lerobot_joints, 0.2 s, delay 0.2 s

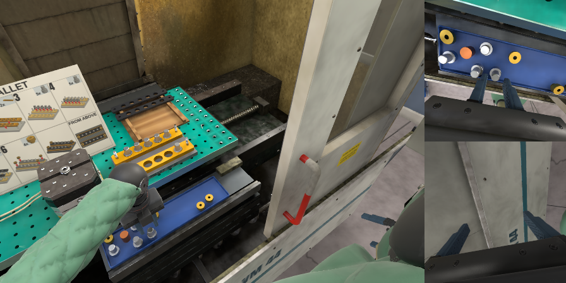R joints -28 53 -54 113 -68 -50 16, 240 -275 725, 81 8 -58, -57 -10 -81, 110. L joints 21 64 -52 117 54 -78 52, 539 386 906, 0 0 -100, 8 -100 0, 32. Torso joints 931. Base. Camera 135 370 1568, 64 -32 -70, -49 -87 -4
{"right_j1.pos": -28.2, "right_j2.pos": 52.6, "right_j3.pos": -54.3, "right_j4.pos": 113.0, "right_j5.pos": -68.5, "right_j6.pos": -50.3, "right_j7.pos": 16.2, "right_grip.pos": 100, "left_j1.pos": 20.5, "left_j2.pos": 64.2, "left_j3.pos": -51.8, "left_j4.pos": 117.0, "left_j5.pos": 54.3, "left_j6.pos": -77.8, "left_j7.pos": 51.8, "left_grip.pos": 29, "t1.pos": 930.9, "forward.pos": 0.0, "left.pos": 0.0, "turn_left.pos": 0.0}

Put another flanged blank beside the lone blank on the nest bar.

{"right_j1.pos": -28.2, "right_j2.pos": 52.6, "right_j3.pos": -54.3, "right_j4.pos": 113.0, "right_j5.pos": -68.5, "right_j6.pos": -50.3, "right_j7.pos": 16.2, "right_grip.pos": 100, "left_j1.pos": 20.4, "left_j2.pos": 64.0, "left_j3.pos": -51.9, "left_j4.pos": 116.8, "left_j5.pos": 54.1, "left_j6.pos": -77.6, "left_j7.pos": 51.7, "left_grip.pos": 29, "t1.pos": 930.9, "forward.pos": 0.0, "left.pos": 0.0, "turn_left.pos": 0.0}
